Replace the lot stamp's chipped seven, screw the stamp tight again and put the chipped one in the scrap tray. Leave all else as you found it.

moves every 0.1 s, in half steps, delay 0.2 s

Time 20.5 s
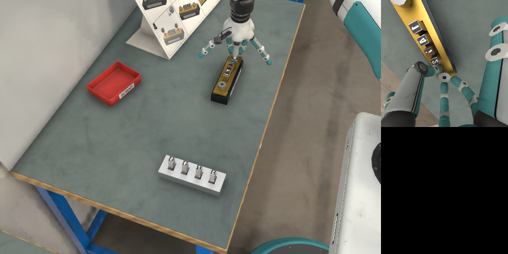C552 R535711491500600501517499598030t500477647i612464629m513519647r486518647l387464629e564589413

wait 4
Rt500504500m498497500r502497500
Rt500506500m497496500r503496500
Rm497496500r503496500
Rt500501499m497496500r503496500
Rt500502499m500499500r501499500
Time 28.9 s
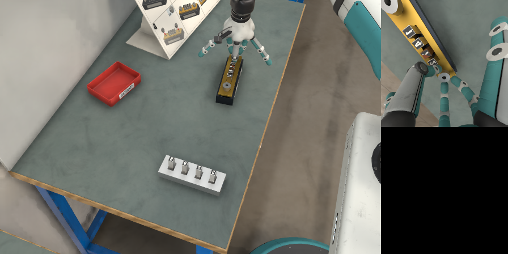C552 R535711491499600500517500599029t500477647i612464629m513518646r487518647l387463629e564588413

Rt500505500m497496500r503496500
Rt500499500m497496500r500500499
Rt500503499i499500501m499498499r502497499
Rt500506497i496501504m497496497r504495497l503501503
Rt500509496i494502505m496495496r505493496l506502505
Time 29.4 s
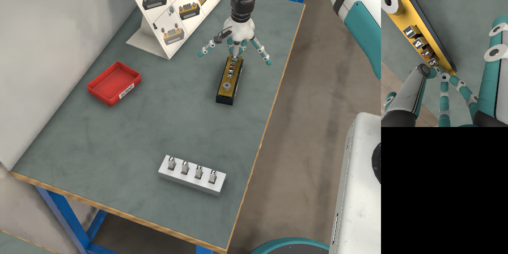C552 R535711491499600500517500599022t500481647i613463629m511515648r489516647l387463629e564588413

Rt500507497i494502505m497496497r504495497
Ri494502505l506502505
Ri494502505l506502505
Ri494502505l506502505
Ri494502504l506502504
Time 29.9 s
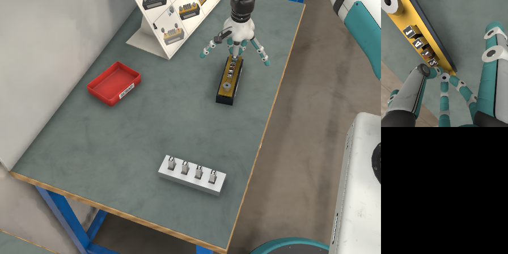C552 R535711491499600500517500599020t500482647i606466635m511515646r489515647l394466635e564588413

Ri494502504l506502504
Rl507502504
Ri495502503l507502504
hold
Ri496501502l505502503
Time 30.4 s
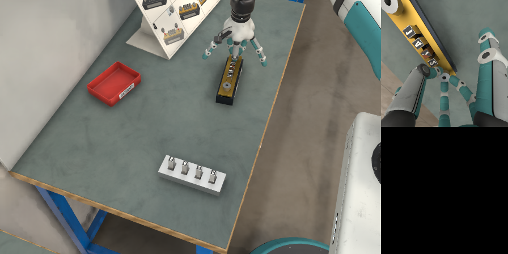C552 R535711491499600500517500599020t500482647i598468641m511515646r489515647l403468641e564588413

hold
Ri497501501
hold
Ri497501501
hold
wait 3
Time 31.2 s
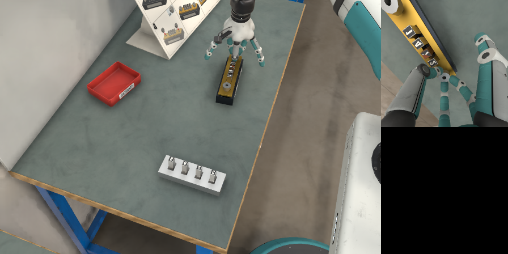C552 R535711491499600500517500599020t500482647i591471644m511515646r489515647l409471645e564588413

hold
R502498498502492500500
R502498498502482500500
R502498498500478500500
R502498498500478500500
R502498498500478500500
R502496498500480500500
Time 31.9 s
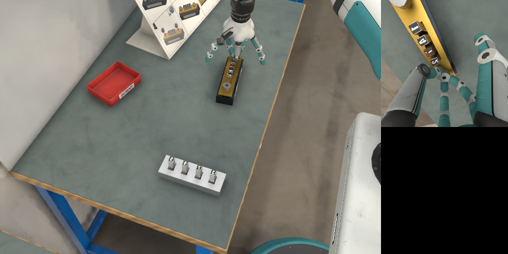C552 R535711491499600501504499600020t500482647i591471644m511515646r489515647l409471645e564588413

R502498498500480500500
R502498498500478500500
R502496498500478500500
R502498498500480500500
R502498498500480500500t500506496i499500501l501500500
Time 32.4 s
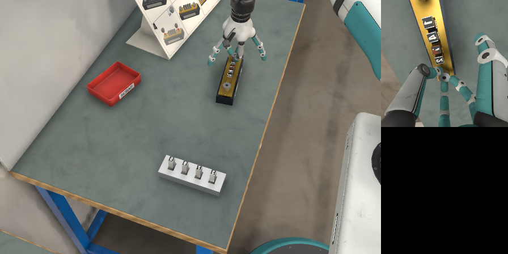C552 R535711491499600500483500599020t500482647i591471644m511515646r489515647l409471645e564588413

R502496498500478500500
R502498498502478500500
R502498498502480500500
R502496496500480500500
R500496498500478500500
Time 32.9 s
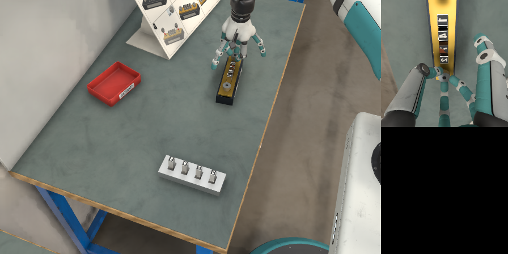C552 R535711491499600500464499593020t500482646i590471645m511515646r489515647l410471645e564589413

R500496498500478500500
R502496498500478500500
R502496498500480500500
R502496498500480500500
R502496498500478500500
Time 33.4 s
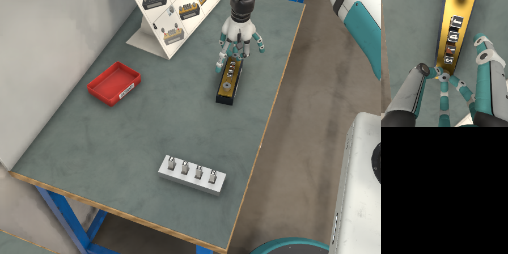C552 R535711491499600500446500584020t500482646i590471645m511515646r489515647l410471645e564589413

R502496498500478500500
R502496498500480500500
R502496498500482500500
R502496498500488502500
hold
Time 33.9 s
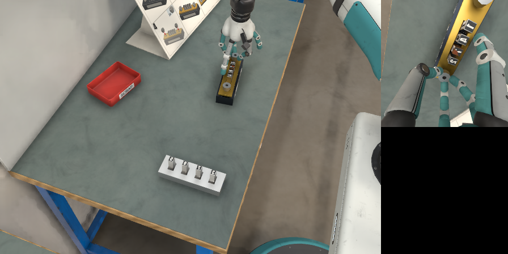C552 R535711491499600500430500572020t500482646i590471645m511515646r489515647l410471645e564589413

hold
R500496498500494500500
R502496498500470500500t500505498i501500499r505496497l499500500
R502496498500446500500
R502498498502434500500
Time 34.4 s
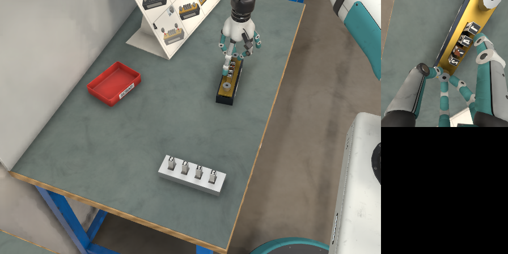C552 R535711491499600499424499566020t500482646i590471645m511515646r489515647l410471645e565589413

R502498498500508500500t500509496i497490501m498496498r505496497l501500500
Rm499498499r503497498
Rt500511495i499491500m499498499r500495498l502500500
Rr499494498
Rm498497498
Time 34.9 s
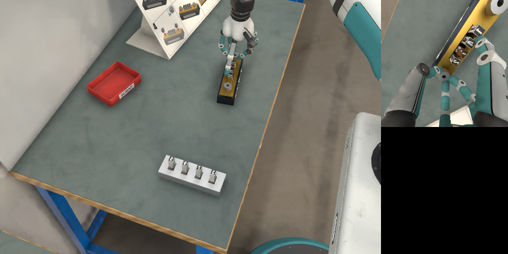C552 R535711492498600499418499557020t500480647i590475646m511513646r492515646l410471645e565589414

R502498498500500500500t500508496i500496499r500495498
Rt500503499i500499500m499499500r501499500
Rt500499500i501501500m500500501r501501500
Ri501501500m500501500r501502500
Rt500499500m500501500r500501500
Rt500499499m501501499r500501499
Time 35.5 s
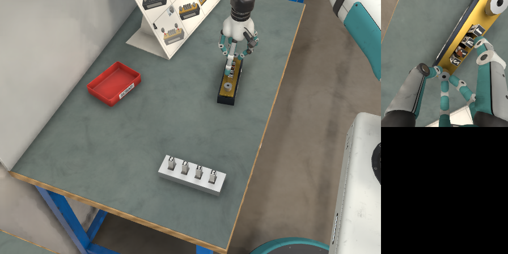C552 R535711492498600499418499557022t500479648i589476646m512514646r491515646l411471645e565589414

Rt500497500i502499499m502502500r498503500l498500499
Rm502503500
Rt500498500i502498499m501502500
Ri502498499
Rm499500500
Ri502498499
hold
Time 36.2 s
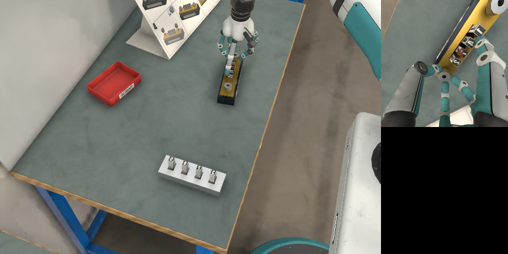C552 R535711492499600499418499557028t500476647i590475645m513517646r489519646l409471644e565589414

hold
Ri502498499
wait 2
R502496496500512500500i502498499
R502496496500536500500
R502496498500554500500i505497497l495498498
R502498498500560500500t500501500i511494493m501501500r499500500l490496494
R502498496502560500500i512494492l484495490
R502498496502560500500i512494491r498500500
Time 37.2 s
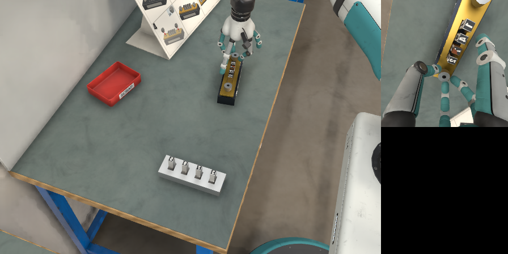C552 R535711491499600499434500575028t500476647i593473644m513517646r489519646l409471644e565589414

R502496498500560500500i510495492l491497494
R502496498500560502500i509496493l494498495
R502498498500560502500l495498496
R502496498500548500500i503499497l495498496
R502496498500524500500
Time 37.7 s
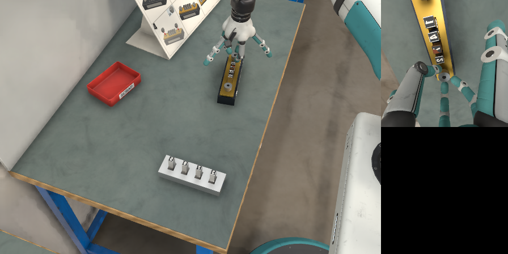C552 R535711491498600501486499599029t500477647i610465632m513518646r487518646l392465633e565588413

Ri502499498
hold
hold
hold
hold
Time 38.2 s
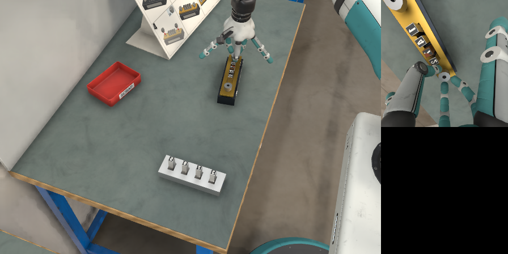C552 R535711491498600501508499600029t500477647i612464630m513518646r487519646l387463629e565588413

hold
Rt500504499m499499500r501498500
Rt500506499m498497500r503496500
Rt500506500m498497501
Rt500499500m497497501r503496500
R500498498t500499500m500501500r503496500
Rt500504498i499500500m498498499r502498499
Rt500509497i497501502m497496497r503496497l503501502
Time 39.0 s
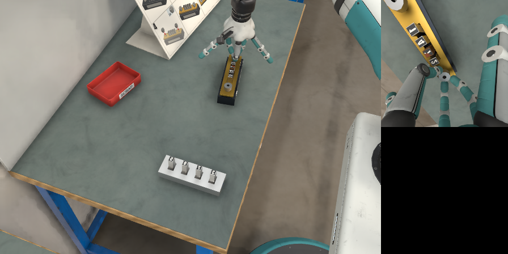C552 R535711491498600501508499600023t500480647i613463629m512516647r489515647l387463629e565588413

R502498496t500510496i494502505m496495497r504495496l506502506
Rt500507497i494502505m497496498r503496497
Ri495502504l506502505
Rt500507496i497501502m497496497l506502505
Rr503495497l506502505
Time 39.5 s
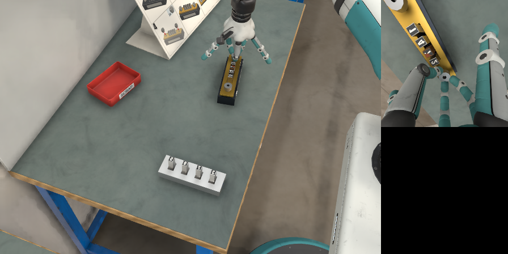C552 R535711491498600501508499600021t500482647i603467638m511516647r490515647l392465634e565588413

Rl506502504
Ri502499499l505502504
Rl503501502
Rt500508496m497495497l503501502
Ri501500499l501500500
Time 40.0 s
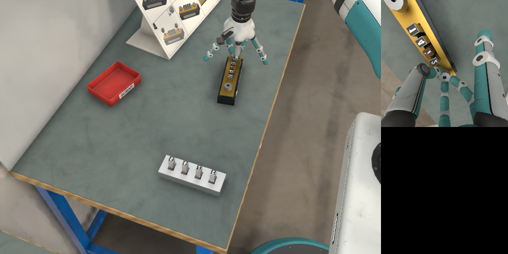C552 R535711491498600501508499600021t500482646i598468641m511516646r490515646l400468640e565588413

Rr503494497
Ri499500501l496499497
Ri497501502m496495497
hold
Rt500509496i499501501m496494497
Ri499500500r504494496
hold
Ri501500499
Ri498501501
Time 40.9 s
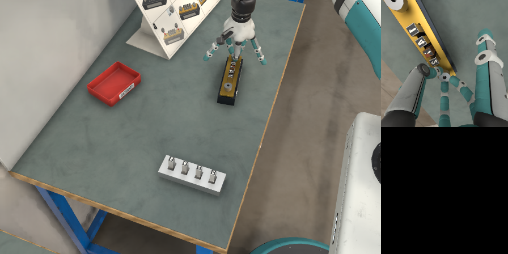C552 R535711491498600501508499600021t500482647i597469642m511516646r490515646l405469643e565588413

Ri496501502
hold
hold
R500496498502496500500i497501501
R500496498502488500500
R502496498500482500500i497501501
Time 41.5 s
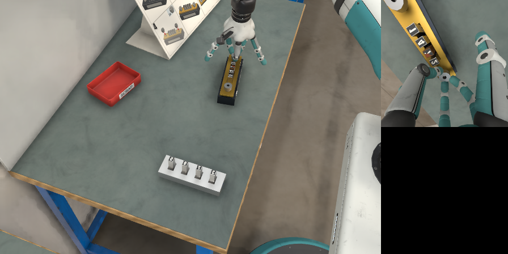C552 R535711491498600501508499600021t500482647i593470644m511516646r490515646l405469643e565588413

R502496498500480500500
R502498498500478500500
R502496498500478500500
R502496498500480500500
R502496498500480500500
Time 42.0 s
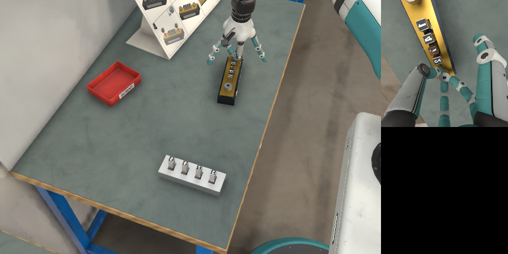C552 R535711491498600501490499599021t500482647i589471645m510516646r489515646l405469643e565588413

R502496498500478500500
R502498498502478500500
R502496498502480500500
R502496498500480500500
R502498498500478500500
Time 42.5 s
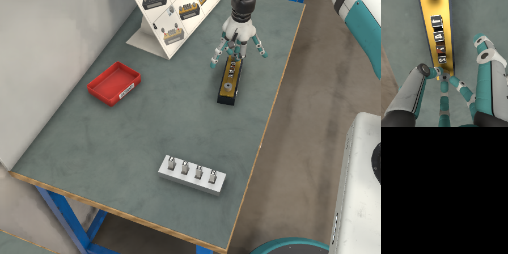C552 R535711491498600501470499595021t500482647i589471645m510516646r489515646l405469643e565588413

R502496498500478500500m497493497r506495497
R502496498500480500500
R500498498500480500500
R500496496500478500500
R500496496500478500500
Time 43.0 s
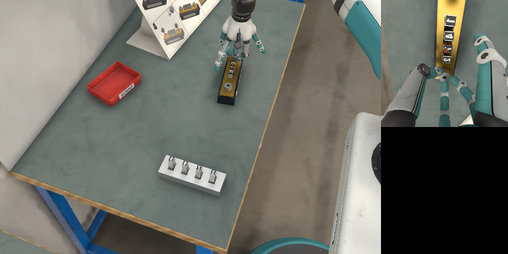C552 R535711491498600500452499587021t500482647i589471645m511516646r490515646l405469643e565588413

R502498498500478500500
R502498498500478500500
R500496498500480500500
R500498498502480500500
R502498498502478500500
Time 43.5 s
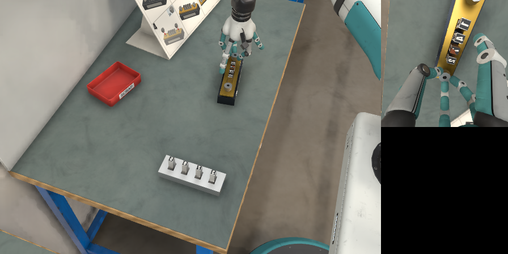C552 R535711491498600499434500575021t500482647i589471645m511516646r490515647l405469643e565588413

R502496496500478500500
R502498498500484500500
R502498498500492500500
hold
hold
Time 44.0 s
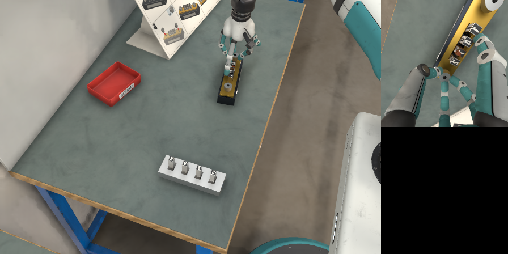C552 R535711491499600499422499563021t500482647i590472645m511516646r490515647l405469643e565588413

hold
R502496498
hold
R502494498
hold
R502498498
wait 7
Rt500508496m497492496r505494496
Rm496494496r504494496
hold
hold
hold
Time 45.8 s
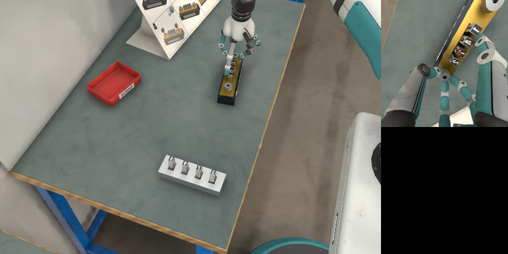C552 R535711491499600499422499563021t500482647i590472645m511516646r490515646l405469643e565589413

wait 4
R502498498500500500500t500505497i499499500m498496498r502496498l497499498
Rt500501500i499500500m500499500r500499500l499500500
Rt500499500i501500500m500501500r500501500
Ri501500500m500501500r500501500
Rt500499500i500499500m501501500r499501500
Rt500499500i499500500r499501500l501500500
Rt500496500i504498498m502502500r498502500l497499498
Rt500497500i505497497l497499498
Rm501501500l499500500
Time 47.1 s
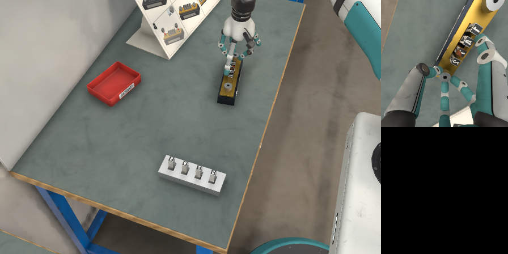C552 R536711491499600499422500563025t500480647i590472645m512518647r489517647l405470643e565589414

Ri504498498m499500500l500500501
Ri502498499m499499500l500500501
Rl499499499
Ri499500501
Ri498500501
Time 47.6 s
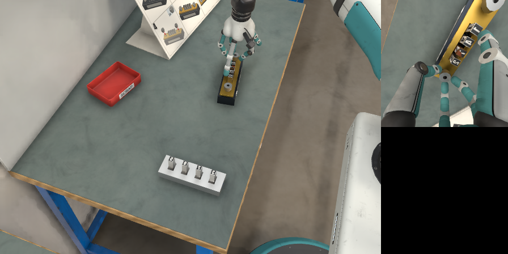C552 R536711491499600499422500563029t500477647i596470641m513519647r488518647l404469642e565589414

hold
Ri498501501
hold
Ri498500501
hold
Ri499500500
R500496498500508500500i499500500
R500496498500524500500
R502498496500540500500i506497496l495499497
R502498496502546500500i513495492l490497493
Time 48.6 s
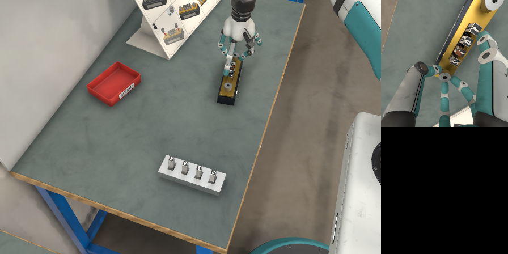C552 R535711491499600499424500565029t500477647i594471643m512518647r487518647l403468641e565589414

R500496498502546500500i514495491m501500500l490497493
R500496498500544500500i512496491r499500500l494498495
R500498498500544500500i508497494l495498496
R502498498500546500500l494498495
R502496496500546502500i503499497
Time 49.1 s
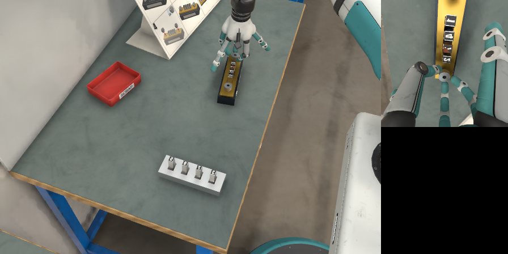C552 R535711491499600500456499590029t500477647i607466634m513518647r487518647l393465635e565588413

R502496498500546502500l497499497
R502498498500544500500i502499498
R500498498500544500500i504499496
R500498498500538500500i504499496
R502498498500520500500i502499498
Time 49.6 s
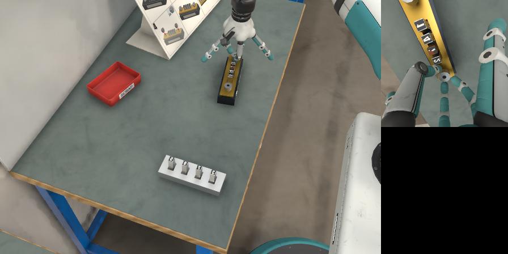C552 R535711491498600500499500600029t500477647i610464632m513518647r487518647l388463630e565588413

R502498496i502499498
R502496496
R502496498502500500500i501500499
hold
hold
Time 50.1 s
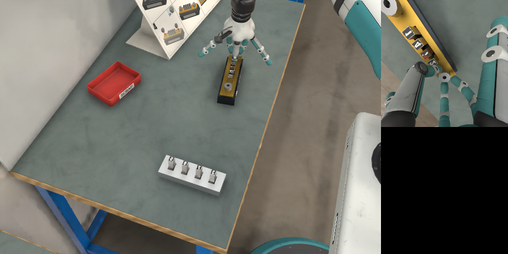C552 R535711491499600500516500599029t500477647i613463629m513518647r487518647l387463629e565588413

Ri501499499
Ri502499498
hold
Ri501500499
Rt500504500m498498500r502498500
Rt500506500m497496500r503496500
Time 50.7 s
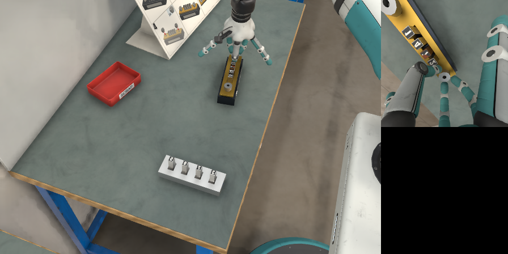C552 R535711491499600501516499599029t500477647i613463629m513518647r487518647l387463629e565587413

hold
Rt500501499m497496500r503496500
Rt500502499m500499500r501499500
Rt500506497i499500501m498497498r502497498l501500501
Rt500510496i495501504m496495496r504495496l505502504
Rt500512494i494502505m495494495r505493495l506502505
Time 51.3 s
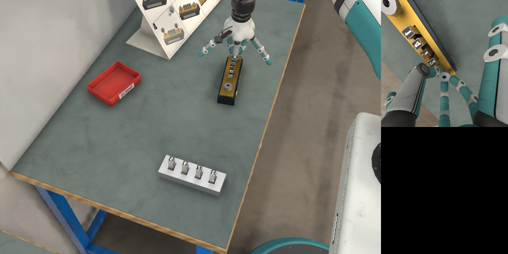C552 R535711491499600501516499599023t500480647i613463629m511515647r489516648l387463629e565587413

Rt500511495i494502505l506502505
Ri494502505l506502505
Ri494502505m496494497l506502505
Ri494502505l506502504
Ri494502504l506502504
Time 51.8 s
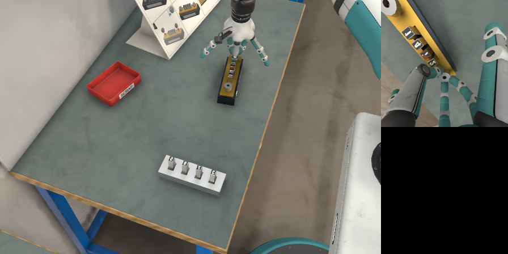C552 R535711491499600501516499599021t500482647i605466636m510515646r489515647l395466636e565588413

Ri494502504l506502504
Rl507502504
Ri495502503l507502504
hold
Rl505502502
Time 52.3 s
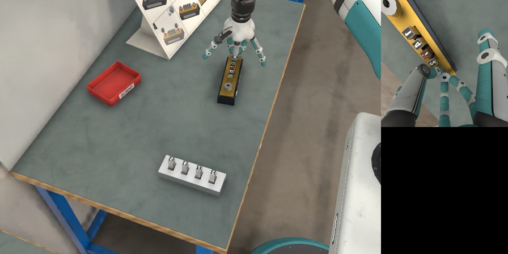C552 R535711491499600501516499599021t500482647i597468641m510515646r489515647l404469642e565588413

Ri497501501
hold
hold
Ri497501501
hold
R502496496
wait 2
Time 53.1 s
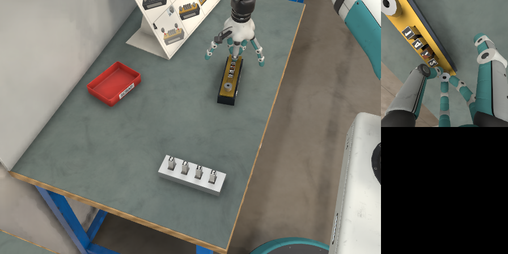C552 R535711491499600501516499599021t500482647i590471644m510515646r489515647l411471645e565588413

R502496498500498500500
R502496498500480500500
R502496498500456500500
R502496498500444500500
R502496498500440500500
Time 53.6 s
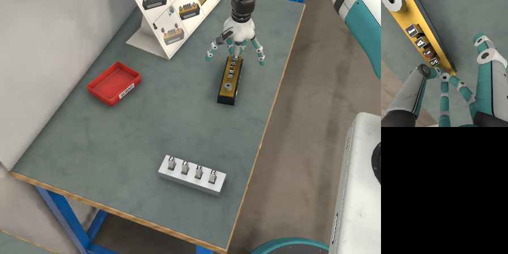C552 R535711491499600501505499600021t500482647i590471645m511515646r489516647l411471645e565587413

R502496498500440500500
R502496498500442500500
R502496498500442500500
R502496498500442500500
R502496498500442500500
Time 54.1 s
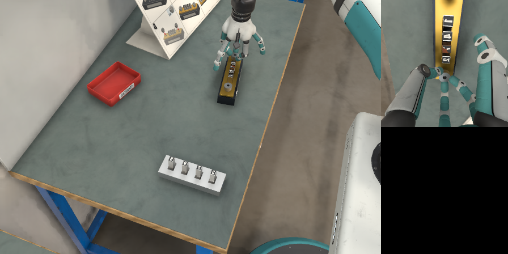C552 R535711491498600500451500587021t500482647i590471645m511515646r489516647l411471645e565588413

R502496498500460500500
hold
hold
R502498498500500500500
R502496498
